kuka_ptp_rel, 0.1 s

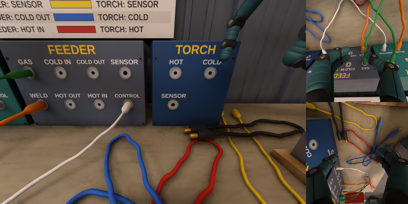R joints 106 72 -74 120 113 -81 -115, 376 -142 213, -2 17 -99, -100 -9 1, 99, tips 0 -59 145, 12 57 147, -12 58 147. L joints 99 99 -67 128 106 -85 -47, 378 301 240, 21 -4 -98, 18 98 0, 34, tips 0 26 145, 12 -25 146, -12 -25 147. Torso joints 473. Base. Head 0 23. Camera 200 0 211, 92 0 -39, 0 -100 0

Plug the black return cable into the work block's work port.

R: PTP_REL {A1 -0.91, A2 -0.36, A3 -0.38, A4 -0.16, A5 -1.04, A6 0.65, A7 -0.22}
R: GRIP(99.9)
L: GRIP(34.3)
